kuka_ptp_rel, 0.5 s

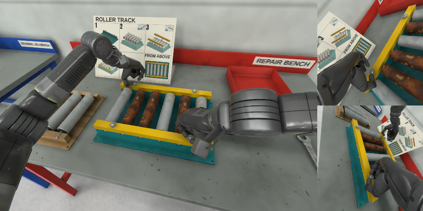R joints 116 35 -103 127 -110 54 -128, 412 -10 70, 0 -1 -100, 66 75 0, 5, tips 18 32 107, 18 60 108, 7 45 63, -10 43 56, -22 42 50. L joints 79 40 -48 80 68 -76 -1, 644 231 77, 0 0 -100, -86 52 0, 15, tips 17 -26 107, 17 -68 107, 6 -43 74, -10 -40 66, -21 -39 59. Torso joints 180. Base. Camera 163 18 455, 68 16 -71, 20 -98 -3

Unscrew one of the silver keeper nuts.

R: GRIP(11.6)
R: SET_thumb({thumb_x 0.0, thumb_y -3.5, thumb_z 0.3})
R: SET_index({index_x -1.1, index_y 5.0, index_z 0.2})
R: SET_middle({middle_x 0.0, middle_y -1.0, middle_z 5.1})
R: SET_ring({ring_x 0.4, ring_y -2.5, ring_z 3.2})
R: SET_little({little_x -0.7, little_y -0.2, little_z 2.3})
L: PTP_REL {A1 -0.01, A2 0.03, A3 0.01, A4 0.07, A5 0.00, A6 -0.01, A7 0.03}
L: GRIP(15.4)
